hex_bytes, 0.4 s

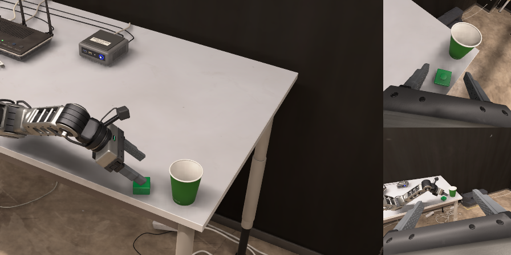R -331 671 706, 70 14 70, 71 -19 -68, 110. L -58 919 1041, 72 69 7, 10 0 -100, 78. Camera 994, 4 60 80, 100 -7 0

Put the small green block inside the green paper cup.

8007FF8008008008000007CB7FA843800800800898
